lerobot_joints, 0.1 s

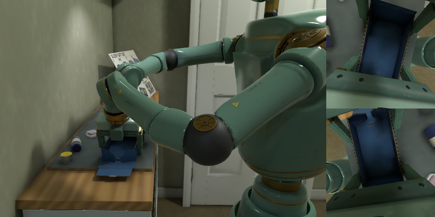R joints 91 18 -92 84 -111 75 -45, 533 18 27, 1 38 -93, 100 -3 0, 95. L joints 69 30 -59 92 108 -105 -7, 536 101 25, -1 -35 -94, -100 3 0, 95. Torso joints 252. Base. Camera 424 818 349, -1 -96 -26, -100 1 1
{"right_j1.pos": 91.2, "right_j2.pos": 18.2, "right_j3.pos": -91.9, "right_j4.pos": 84.4, "right_j5.pos": -111.3, "right_j6.pos": 74.9, "right_j7.pos": -45.0, "right_grip.pos": 86, "left_j1.pos": 69.1, "left_j2.pos": 30.1, "left_j3.pos": -59.1, "left_j4.pos": 91.6, "left_j5.pos": 108.4, "left_j6.pos": -105.2, "left_j7.pos": -6.7, "left_grip.pos": 86, "t1.pos": 251.9, "forward.pos": 0.0, "left.pos": 0.0, "turn_left.pos": 0.0}

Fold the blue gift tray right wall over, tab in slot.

{"right_j1.pos": 90.7, "right_j2.pos": 18.2, "right_j3.pos": -92.0, "right_j4.pos": 84.1, "right_j5.pos": -111.4, "right_j6.pos": 74.5, "right_j7.pos": -45.0, "right_grip.pos": 81, "left_j1.pos": 68.7, "left_j2.pos": 30.0, "left_j3.pos": -59.3, "left_j4.pos": 91.1, "left_j5.pos": 107.7, "left_j6.pos": -105.0, "left_j7.pos": -7.1, "left_grip.pos": 81, "t1.pos": 251.4, "forward.pos": 0.0, "left.pos": 0.2, "turn_left.pos": 0.0}
